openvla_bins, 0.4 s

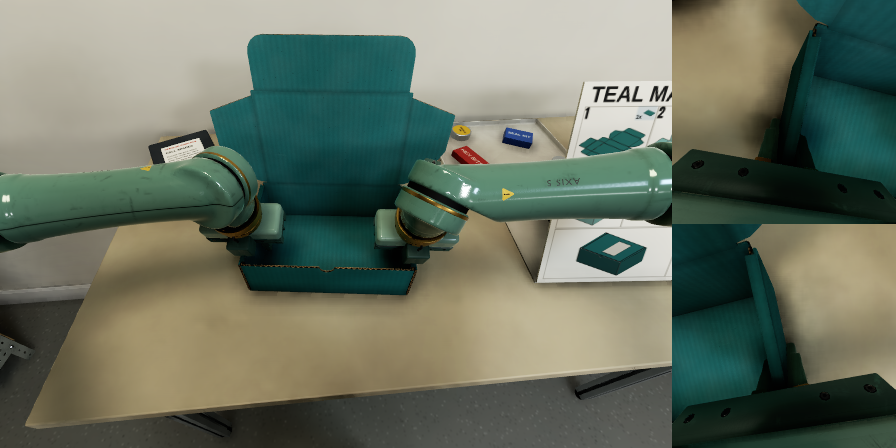R 113 43 536, 1 35 94, 100 3 -2, 9. L -132 33 543, 2 36 93, 100 2 -3, 14. Base. Head 0 50. Camera 455, 0 -64 -77

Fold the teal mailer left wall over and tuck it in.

128 128 128 128 128 128 18 128 124 124 128 128 128 25 128 128 128 128 128
